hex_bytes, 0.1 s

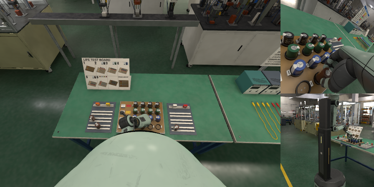R 18 896 345, -1 100 0, 86 1 51, 26, tips 20 34 149, 31 79 150, 8 77 150, -14 52 67. Base. Head 0 55. Camera 978, 0 82 57, 100 0 0

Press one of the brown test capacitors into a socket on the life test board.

8017FF826800800800E998068107F4800800800800800800800800800800800800800800
